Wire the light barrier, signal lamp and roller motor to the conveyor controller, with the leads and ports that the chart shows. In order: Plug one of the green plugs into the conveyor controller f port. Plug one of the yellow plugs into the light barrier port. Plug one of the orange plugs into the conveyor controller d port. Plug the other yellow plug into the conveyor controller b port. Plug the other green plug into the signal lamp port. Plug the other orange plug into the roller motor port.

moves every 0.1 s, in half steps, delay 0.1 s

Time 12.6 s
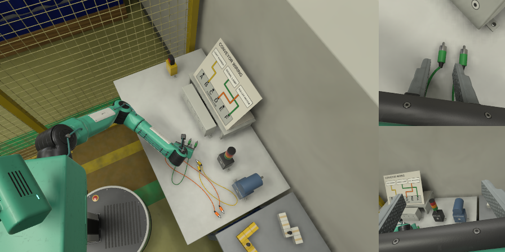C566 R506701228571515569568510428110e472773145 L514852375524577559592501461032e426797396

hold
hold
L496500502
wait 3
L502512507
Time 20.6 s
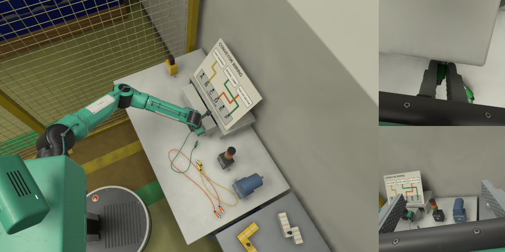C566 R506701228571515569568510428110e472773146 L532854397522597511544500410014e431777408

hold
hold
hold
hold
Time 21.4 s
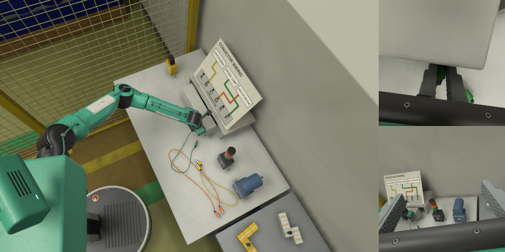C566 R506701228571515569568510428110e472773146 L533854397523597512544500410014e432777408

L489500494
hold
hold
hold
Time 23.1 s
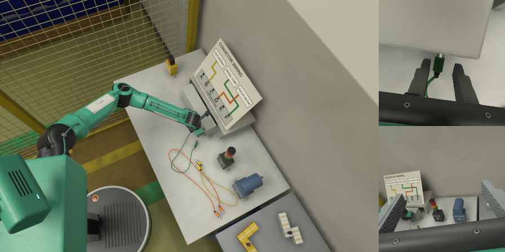C566 R506701228571515569568510428110e472773145 L531852395524596513546500411033e430776410

L495474449505468494500
L497480443505464494497e521510481
L498486439506464492500
L499488435506464492500
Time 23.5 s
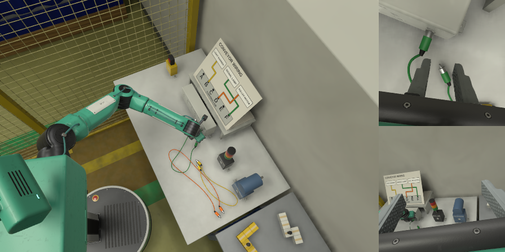C566 R506701228571515569568510428110e472773145 L530847385525595521565500424030e432778407

L501490429505464494500
L503492427507464495500
L501496426509464495500
L501500426509464495500e549524437
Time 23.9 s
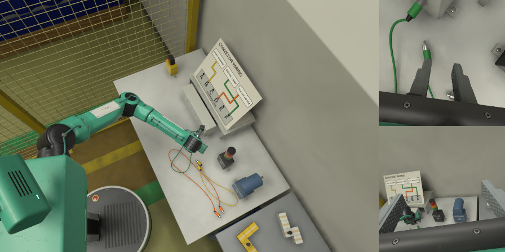C566 R506701228571515569568510428110e472773145 L531845370522592532583500444030e439783399

L501502426508464496500e551522431
L503502430508464496500e549522427
L503506433510464498500
L502508440510464498500
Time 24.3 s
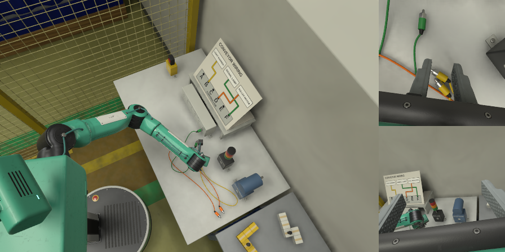C566 R506701228571515569568510428110e472773145 L532845354514589543595500469030e449789385

L501512444510464498500
L501516452510464498500
L500520462508464499500
L500524472507466501500
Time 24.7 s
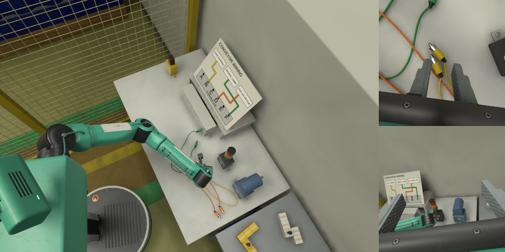C566 R506701228571515569568510428110e472773145 L533848341502585552600500495030e456793368

L498524483507474501500
L498520490506482499500
L498510496503490500500
hold
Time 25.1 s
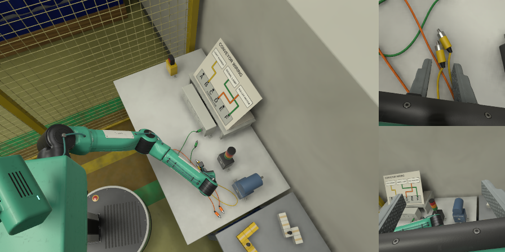C566 R506701227571515569568510428110e472773145 L533854337491582556599500516030e460794356

hold
hold
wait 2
L497500503
hold
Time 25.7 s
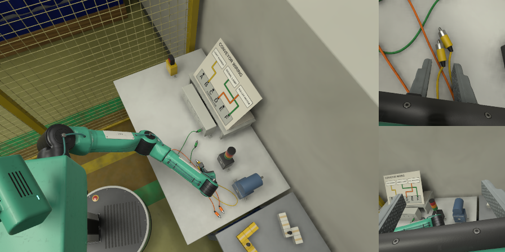C566 R506701227571515569568510428110e472773145 L533854336490582556598500517030e460794355

L497498503
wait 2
L496506507500500500494
L496514515
L494522521500498500500e499498504
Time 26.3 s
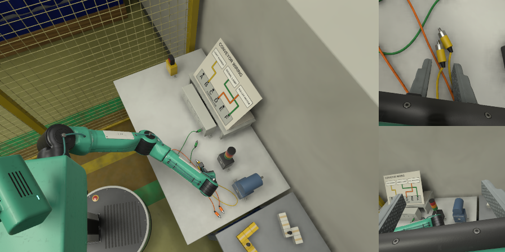C566 R506701227571515569568510428110e472773145 L533855337490582556598500517026e460794355

L494524521
L495526522
L494526521
L495518516
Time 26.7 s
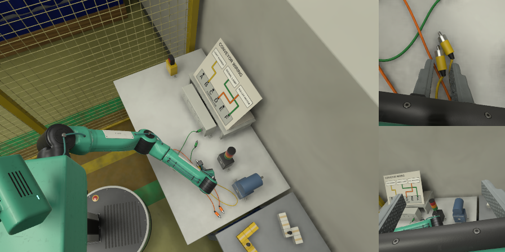C566 R506701228571515569568510428110e472773145 L532860341489582557598500518024e459795357

L495512509
L498506506
hold
hold
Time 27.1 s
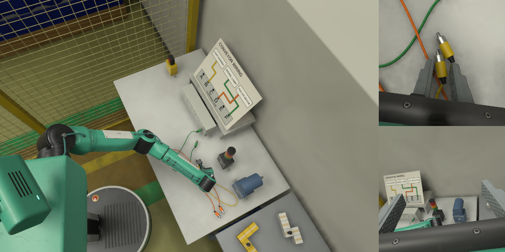C566 R506701228571515569568510428110e472773145 L531863343489582557598500518023e458796357

L497500503500500500477
hold
hold
hold
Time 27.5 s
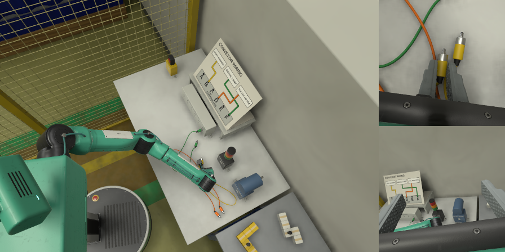C566 R506701227571515569568510428110e472773145 L532863344489582557598500518014e458796357

hold
hold
L493486502
L489470504
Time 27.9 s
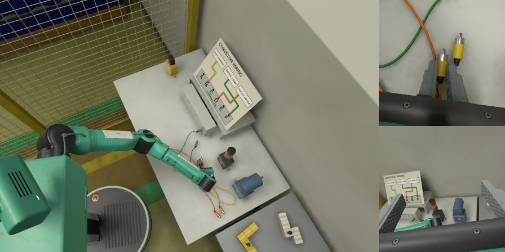C566 R506701227571515569568510428110e472773145 L532863344489582557598500518014e458796357

L482456506
L478450508
L478456508
L481466508500500500500
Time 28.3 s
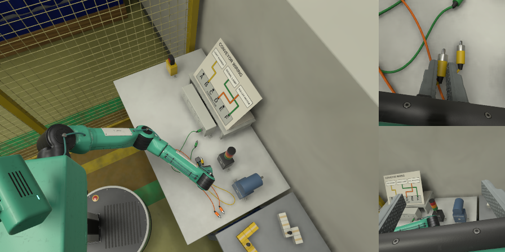C566 R506701228571515569568510428110e472773145 L529855345490582556598500518014e456796363

L487482503
hold
L499498502
hold
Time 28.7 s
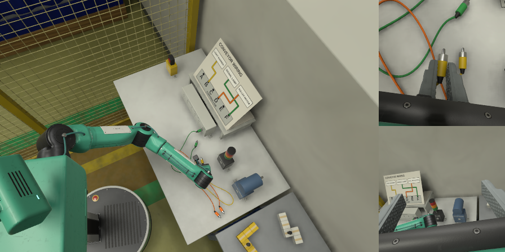C566 R506701228571515569568510428110e472773145 L526851345490582556598500518014e455796366

hold
hold
L482494516500504500500e491496524
L467492535500508500500e475498549
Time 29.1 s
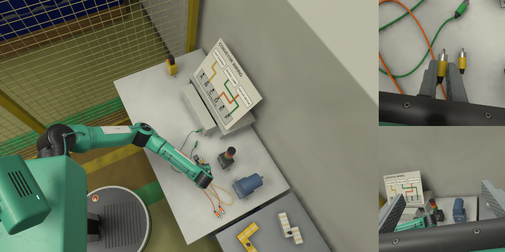C566 R506701228571515569568510428110e472773145 L526851345490582556598500518014e455795366

L449490556500516500500e455500574
L439488569500522500500e439496587
L434486581500526500500e429486597
L435484583500526500500e427476596
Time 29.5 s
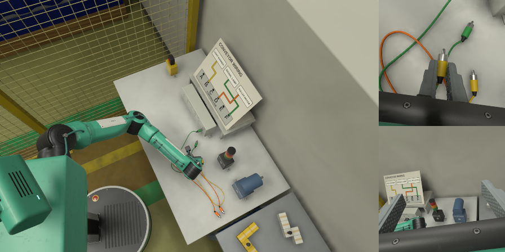C566 R506701228571515569568510428110e472773145 L515848358498582557600499504014e445795381

L436486588500526500500
L441488588500524503500
L442488590502522501500
L445488589500520500500e424450575
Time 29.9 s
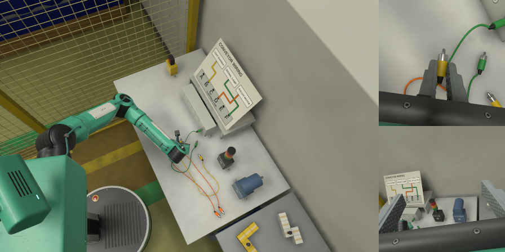C566 R506701228571515569568510428110e472773145 L503846377508582557599500485014e428789402

L448486592500520500500e423440572
L450488593500520500500e423438563
L451490595500518500500e422436555
L453490596500518500500e424430549
